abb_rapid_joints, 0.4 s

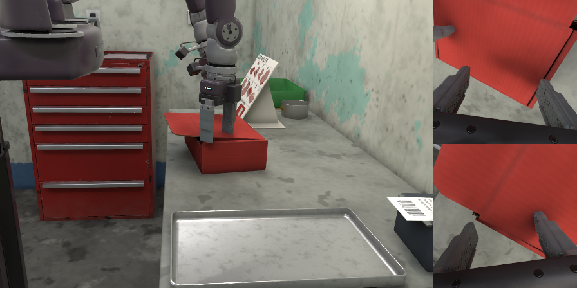R joints -12 43 20 107 7 12 52, 397 -109 96, -3 2 -100, 73 68 -1, 80. L joints -7 25 47 87 64 22 -46, 446 62 134, 13 -36 -92, -9 92 -38, 94. Torso joints 877. Base. Camera 176 -943 358, 24 92 -32, 97 -24 3
T_ROB_R: MoveAbsJ [-12.4,42.8,19.6,106.6,7.1,12.3,52.4], vmax, fine, tool0;
T_ROB_R: g_MoveTo 79.9;
T_ROB_L: MoveAbsJ [-7.4,25.0,46.7,87.3,64.2,22.4,-46.3], vmax, fine, tool0;
T_ROB_L: g_MoveTo 93.6;
Set_torso [876.5];
Set_base [0.0,0.0,0.0];

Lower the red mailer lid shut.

T_ROB_R: MoveAbsJ [-12.5,44.6,15.3,109.5,7.0,12.1,52.5], vmax, fine, tool0;
T_ROB_L: MoveAbsJ [-3.8,30.3,54.8,65.1,63.2,41.4,-71.3], vmax, fine, tool0;
Set_torso [872.9];
Set_base [-0.2,0.0,0.0];
